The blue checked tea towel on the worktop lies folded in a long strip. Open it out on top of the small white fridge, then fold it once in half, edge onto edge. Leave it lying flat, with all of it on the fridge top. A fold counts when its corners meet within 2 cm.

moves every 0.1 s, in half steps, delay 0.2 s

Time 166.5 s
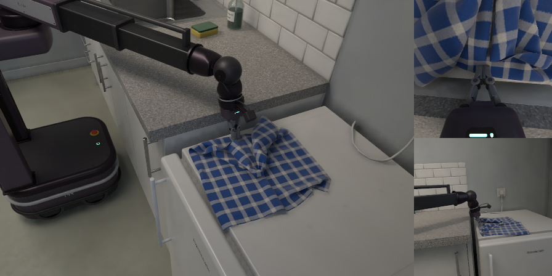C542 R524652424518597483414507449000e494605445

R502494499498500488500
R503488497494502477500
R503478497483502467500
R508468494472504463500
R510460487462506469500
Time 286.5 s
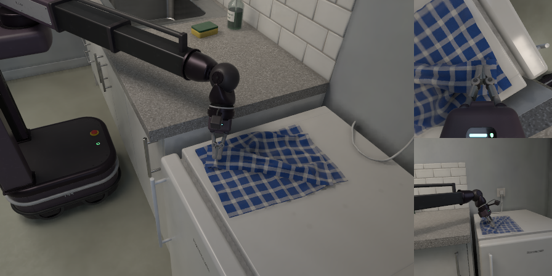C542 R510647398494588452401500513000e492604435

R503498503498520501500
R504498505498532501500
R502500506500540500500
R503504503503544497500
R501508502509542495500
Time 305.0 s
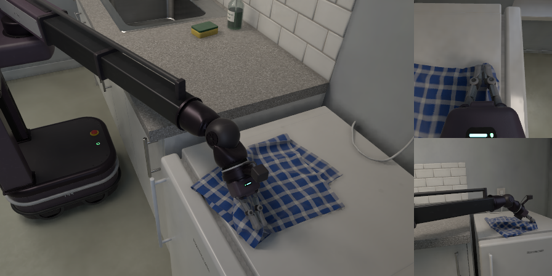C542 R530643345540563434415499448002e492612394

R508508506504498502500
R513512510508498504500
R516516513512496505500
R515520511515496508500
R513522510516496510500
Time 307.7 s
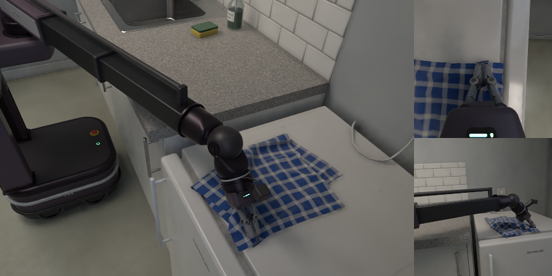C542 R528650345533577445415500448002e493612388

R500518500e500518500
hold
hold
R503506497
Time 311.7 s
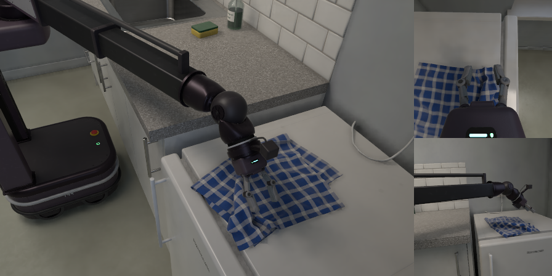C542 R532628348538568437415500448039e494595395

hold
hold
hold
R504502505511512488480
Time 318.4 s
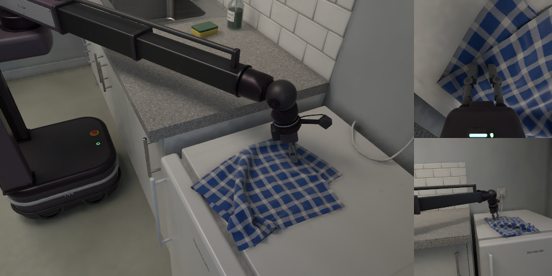C542 R562652405534594495487500401019e525607421

R500502500500500500493
R500502500500500500495
hold
hold
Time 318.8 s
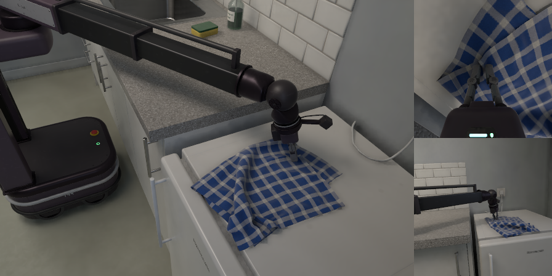C542 R562652405533594495487500401006e525607420

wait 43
R501502502500500497500
R501498502501500494500
R500494500499500490500
R500490500500500484500
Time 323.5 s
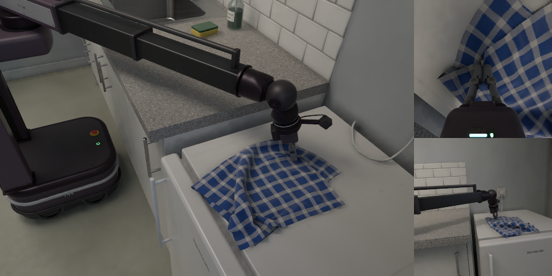C542 R562652405534594495487499401003e524607421

R495486504499500480500
R496486508499498480500
R496488511499498483500
R498490510498498488500
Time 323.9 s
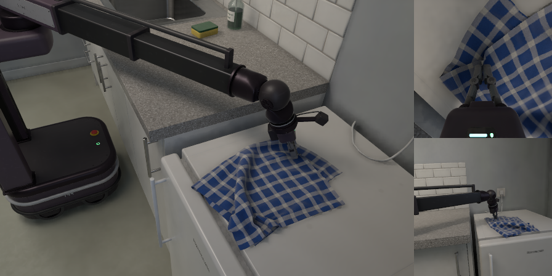C542 R562650406543590495487501401003e520607421

R498492507498498491500
hold
hold
hold
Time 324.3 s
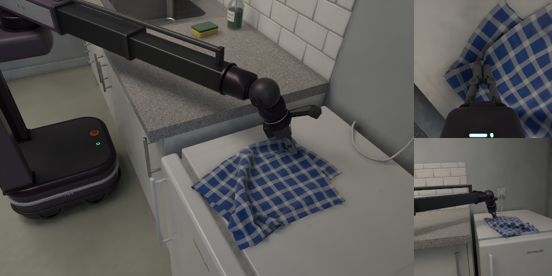C542 R561648407552585494489501401003e515607423

R498496504499498496500
R496492508498498491500
R494488515498496488500
R492486522497492487500
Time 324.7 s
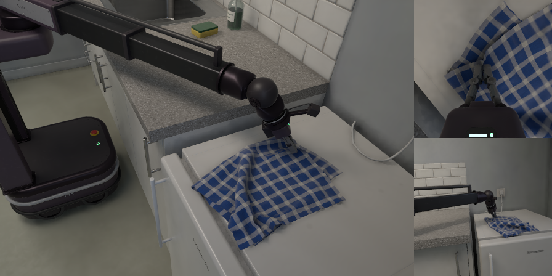C542 R561648408554584495489500401003e514607424

R492488525498490488500
R493492526499490493500
R497498521500492497500
R498500517501492502500
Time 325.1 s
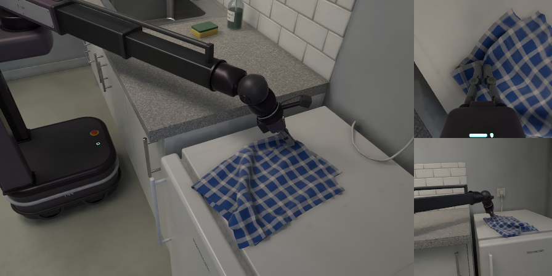C542 R559645413561579497495500400003e509607427

R499500508
hold
hold
hold
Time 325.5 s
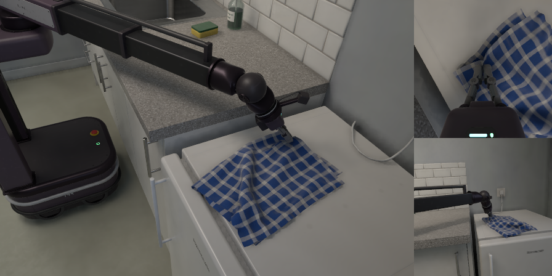C542 R559645415561579500499500400003e508607429

R498500504
R498500510500498503500
R497502515500496503500
R496506517499494506500
R496510517501494510500
R496510514500494513500
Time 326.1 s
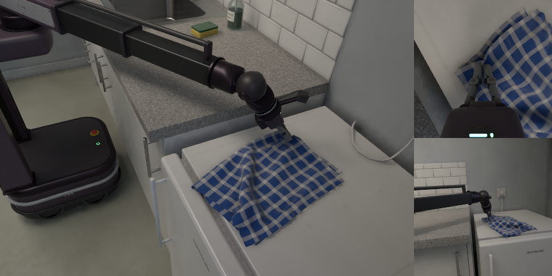C542 R558645417560580500501500400003e508607430

R496512511499494514500
R499512508500494513500
R501510504501496510500
R501508502499498508500
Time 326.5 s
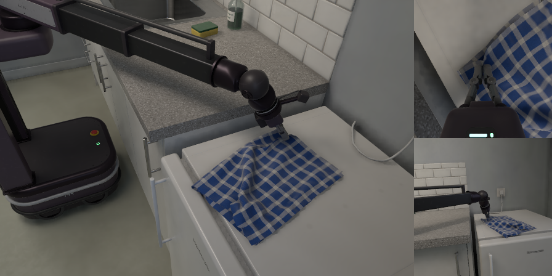C542 R557648420553584503505500400003e510606432

hold
hold
hold
hold
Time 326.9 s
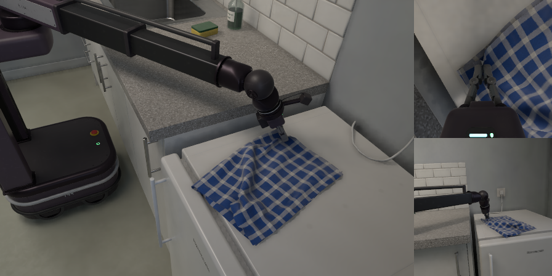C542 R558649421548587504507500400003e513607432

R500500503498492501500
R500502503500482503500
R500502500501472504500
R500502500501466504500
R500502500498462504500
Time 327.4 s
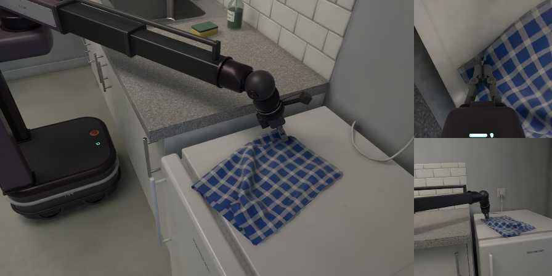C542 R558650421547588507516500401003e513607431

R500502500497460503500
R500502500500460503500
R500502500500460503500
R502504499497462505500
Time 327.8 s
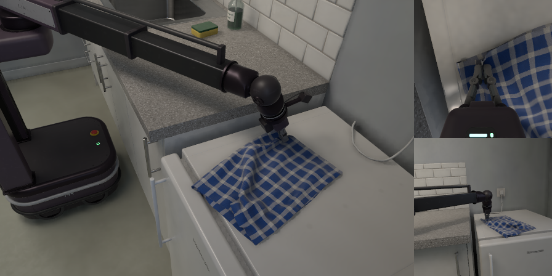C542 R558650421541589519543499410003e516607426

R502508499495468509500
R501510502492480512500
R501508502492492512500
R500504500494500508500
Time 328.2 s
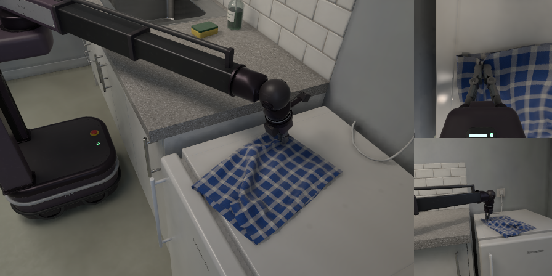C542 R558651421530592526564500423003e521607422

hold
R500502500
hold
hold
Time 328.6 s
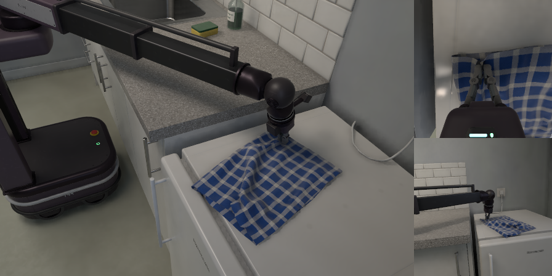C542 R558652421526594522565500424003e524606423

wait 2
R500502503
R497502505500500500507
R495502507498502501500
R495502509498502501515
R495502509498500501500
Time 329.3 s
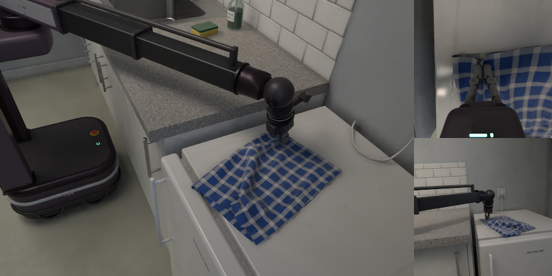C542 R557652422526594522565500424003e523607424

R495504509498500501523
R496504508498500504500
R495506509498500504529
R496506508497500505500
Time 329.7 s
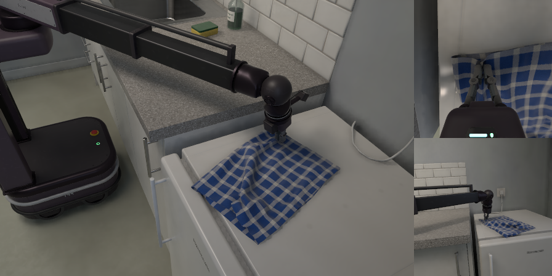C542 R556652423525594521565499424005e522607426

R498506507497500505515
R499504506
R500502503498500501500
hold
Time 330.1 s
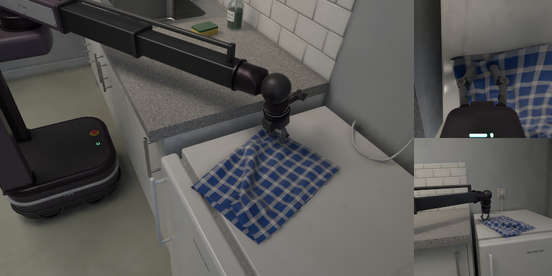C542 R555653425522596519565500424038e523607428

R501500502500500500497
hold
R501500502500500500496
R501500502500500500514
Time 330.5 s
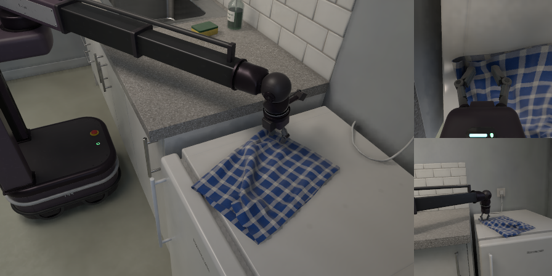C542 R555653425522596518565500424039e523607429

R501500502502500499500
R502498499506500495490
R500490497514500488490
R500482500519500479500
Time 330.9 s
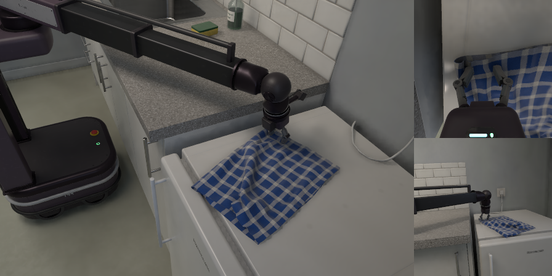C542 R555653425522596519565500424049e522607429

R500476500521504472496
R505474496518514475500
R509478490513526479500
R515484487508538485500
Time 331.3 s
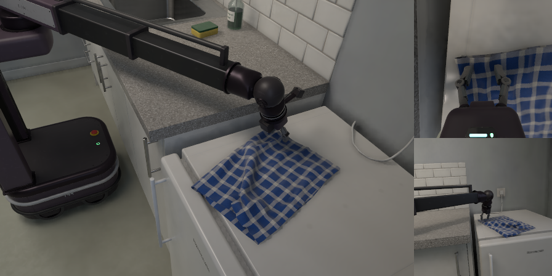C542 R555650425535589529564500423041e517607424

R516488484507544489470
R513492481505544493500
R512496480503544497500
R512498480502544499500
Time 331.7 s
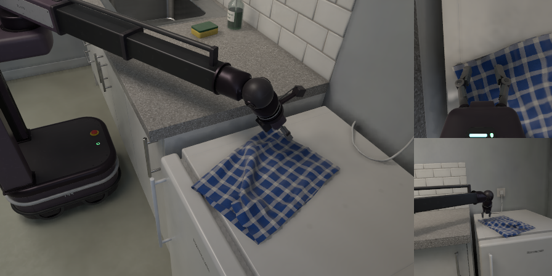C542 R557646422552582525543500410041e511607424

R510498481500542500500
R509500482497534500500
R507500489497524500500
R503500495500514500500
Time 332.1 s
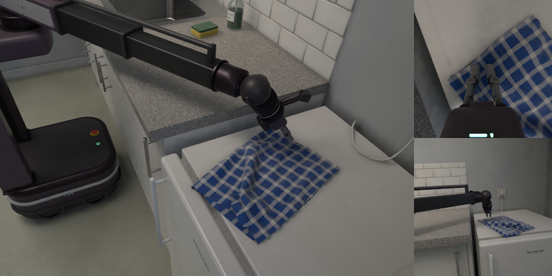C542 R560646418559581508512501401012e510607427

R500500497
hold
R500500500
hold
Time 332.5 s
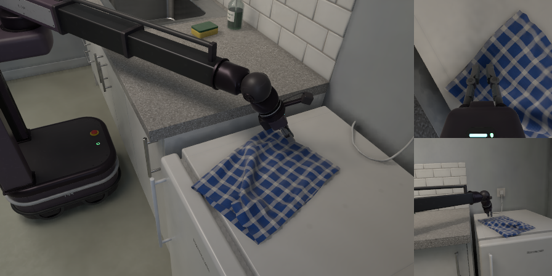C542 R561646416559581501501501400012e511607429

hold
R500504500
R500516500e501518502
R500530500e501530502
R500536500e501536502
R500528500e500528500
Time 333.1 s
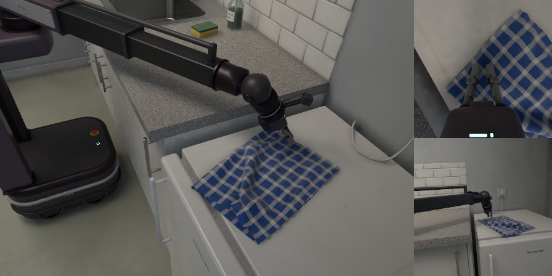C542 R561647416559581501501501400012e511608429

hold
hold
hold
hold
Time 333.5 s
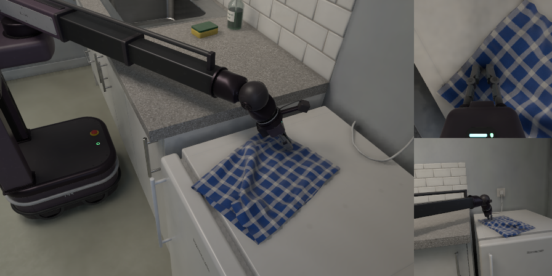C542 R560652416560580501501500400012e511614429

R510506499500502503500
R517506499500504503500
R528506500500506503500
R536506499500508503500
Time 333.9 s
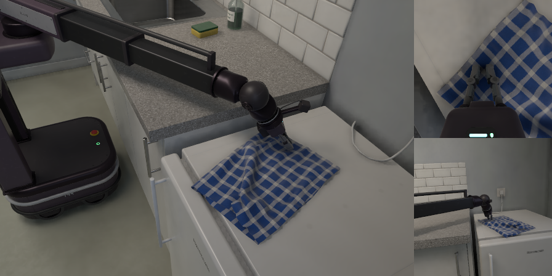C542 R561652416559580500500500400012e511613429

R540506501500508503500
R540506501500510503500
R541506500500510503500
R541506500500510503500
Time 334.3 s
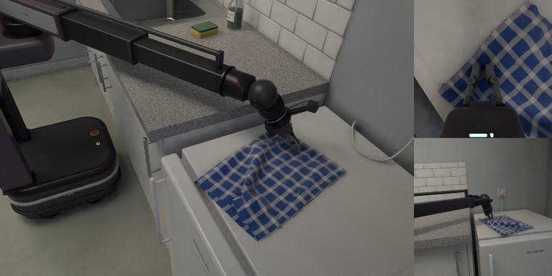C542 R566652416559581496494500400011e516613430

R540506501501508502500
R540506501501508502500
R541506500498510501500
R540506501498510501500
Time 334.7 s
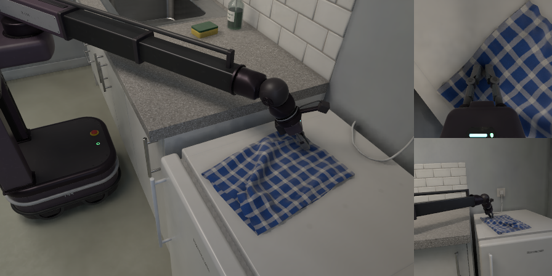C542 R573652417558581492487500401011e523613432

R535506502500508500500
R527506501501506502500
hold
R510506499
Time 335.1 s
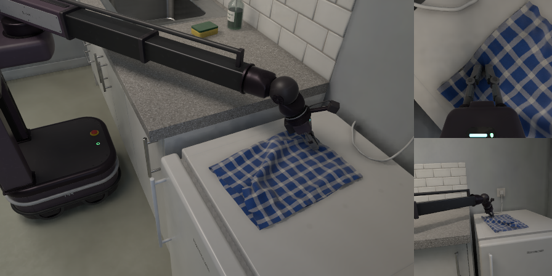C542 R579652417557581488481499402011e529613434

hold
hold
R507502499
R507490499e504484499
R507472499e504468499
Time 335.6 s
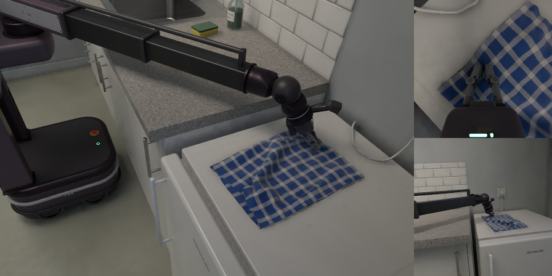C542 R580652417557581488480499402011e531613434

R503452500e500458500
R498440501e493454501
R500442500e493454501
R500444500e496456501
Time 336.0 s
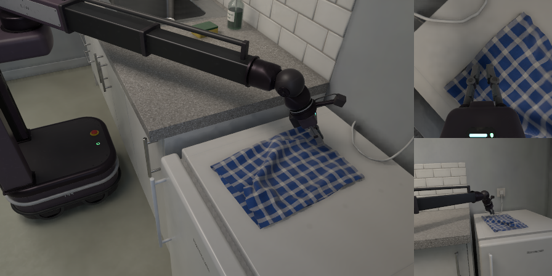C542 R581646417557581488480499402012e532607434

R500444500e497454500
R500448500e500456500
R500460500e504456499
R500476500e504472499
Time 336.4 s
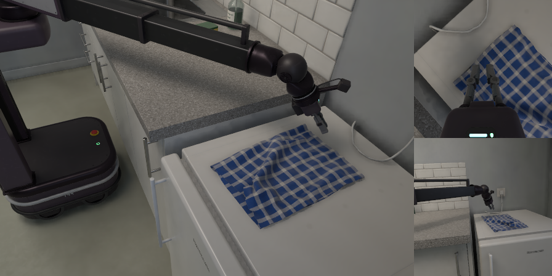C542 R581635417558581488480499402012e531597434

R500492500
hold
hold
hold
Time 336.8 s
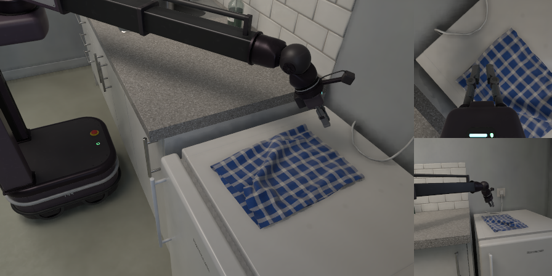C542 R581631417556582488480499402012e532591434

R493502498487486506507
R486508493473470515500
R477512488459454526500
R469514484448440535500
